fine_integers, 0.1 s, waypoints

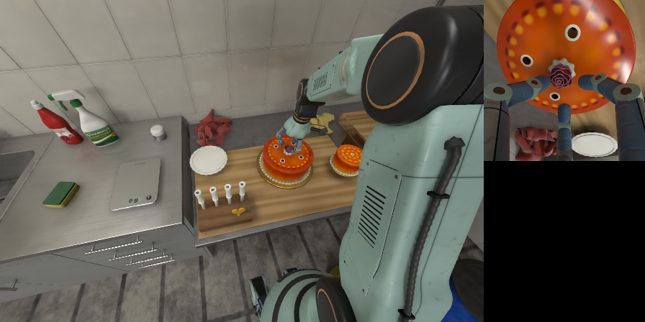R 491 -104 162, 13 0 -99, -50 86 -7, 40, tips 0 -28 146, 24 14 146, -24 14 146. Base. Camera 46 194 686, 60 -13 -79, -21 -98 0
49135,-10367,16243,-7898,29150,-529,4000,0,-2811,14606,2418,1374,14625,-2440,1389,14632,0,0,0

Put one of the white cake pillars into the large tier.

45750,-5326,18664,-6550,29753,-360,2808,0,-2514,14556,1980,1131,14475,-1951,1146,14482,43,-24,7
